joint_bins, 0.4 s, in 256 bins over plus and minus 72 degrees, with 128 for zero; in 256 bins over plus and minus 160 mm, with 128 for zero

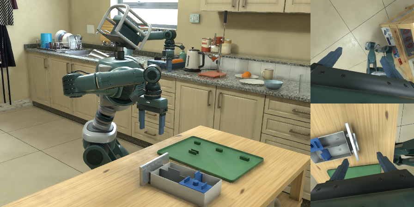R joints 74 130 -60 118 -72 100 -57, 163 -535 183, 0 0 -100, -75 66 0, 80. L joints 2 121 23 117 129 -95 35, 316 333 270, 0 0 -100, 0 -100 0, 110. Torso joints 355. Base. Camera 90 -1708 599, 7 96 -26, 100 -6 3

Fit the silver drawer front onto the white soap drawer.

done
